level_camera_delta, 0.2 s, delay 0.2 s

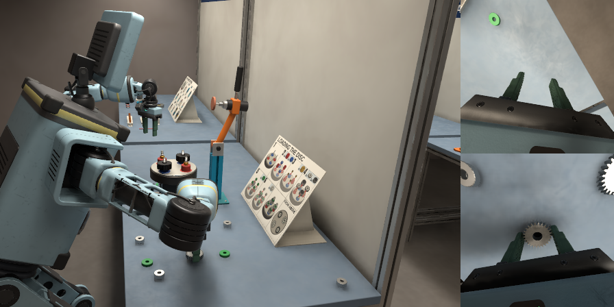R -71 696 1081, 0 100 0, -27 0 96, 55. L -341 526 1795, 0 100 0, -79 0 61, 52. Base. Camera 719, 2 32 95, 100 -6 0

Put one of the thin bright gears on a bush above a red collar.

R495434513500500500490 L500500500
